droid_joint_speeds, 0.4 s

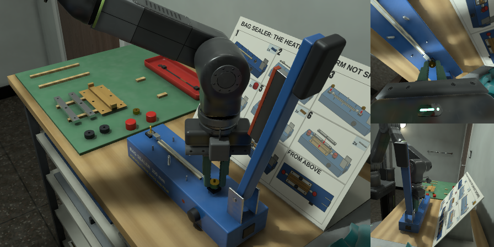R joints -65 54 61 0 64 96, 381 541 82, 0 0 -100, 52 85 0, 17. Torso joints 472. Base. Camera 816 198 571, -70 45 -55, 53 85 1

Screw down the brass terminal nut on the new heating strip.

[0.00, 0.01, 0.00, 0.00, 0.00, 0.00, 0.73, 0.000, 0.000, 0.000, 0.000]
